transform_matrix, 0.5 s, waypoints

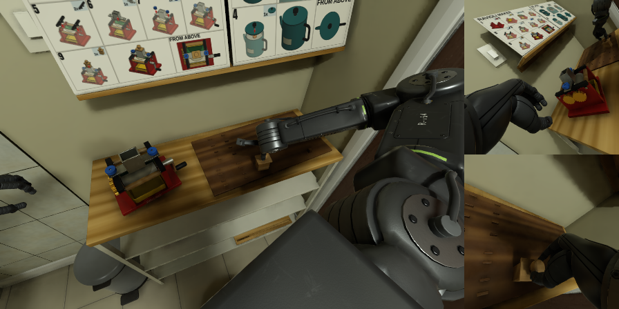R 396 -407 83, 0 0 -100, 59 -80 0, 11, tips 13 22 104, 13 54 105, 6 37 60, -8 34 54, -18 33 49. L 568 183 199, 23 -39 -89, -45 77 -45, 20, tips 12 -23 104, 18 -56 105, 3 -55 105, -10 -56 102, -23 -58 92. Base. Head -38 50. Camera 114 -48 605, 51 -40 -76, -62 -79 0
right matrix: 0.805 0.593 -0.002 0.396 0.593 -0.805 0.001 -0.407 -0.001 -0.002 -1.000 0.083; gripper: 0.011; thumb: 0.013 0.022 0.104; index: 0.013 0.054 0.105; middle: 0.006 0.037 0.060; ring: -0.008 0.034 0.054; little: -0.018 0.033 0.049
left matrix: -0.861 -0.452 0.234 0.568 -0.509 0.767 -0.389 0.183 -0.003 -0.454 -0.891 0.199; gripper: 0.020; thumb: 0.012 -0.023 0.104; index: 0.018 -0.056 0.105; middle: 0.003 -0.055 0.105; ring: -0.010 -0.056 0.102; little: -0.023 -0.058 0.092
base: 0.000 0.000 0.000
head: -0.664 0.868

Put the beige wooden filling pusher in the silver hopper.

right matrix: 0.802 0.597 -0.003 0.398 0.597 -0.802 0.001 -0.403 -0.002 -0.002 -1.000 0.103; gripper: 0.000; thumb: 0.014 0.036 0.101; index: 0.015 0.040 0.100; middle: 0.006 0.037 0.056; ring: -0.008 0.034 0.051; little: -0.017 0.033 0.046
left matrix: -0.861 -0.452 0.234 0.568 -0.509 0.767 -0.390 0.183 -0.003 -0.454 -0.891 0.199; ring: -0.010 -0.057 0.102; little: -0.023 -0.059 0.092
head: -0.662 0.867
